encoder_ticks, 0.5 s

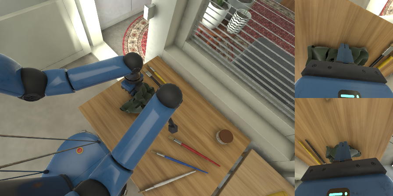R joints -13 10 96 8 -104 -74, 486 -89 89, 0 14 -99, -100 1 0, 1. L joints -18 16 77 0 -93 -60, 509 73 24, 0 0 -100, 98 20 0, 2. Torso joints 724. Base. Camera 293 -200 679, 35 27 -90, 76 -65 9
1898,2167,3136,2142,862,1202,1,1838,2226,2926,2046,992,1364,2,724,0,0,2048

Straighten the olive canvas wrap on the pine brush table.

1898,2167,3136,2142,862,1202,4,1863,2224,3000,2047,920,1201,2,724,0,0,2048
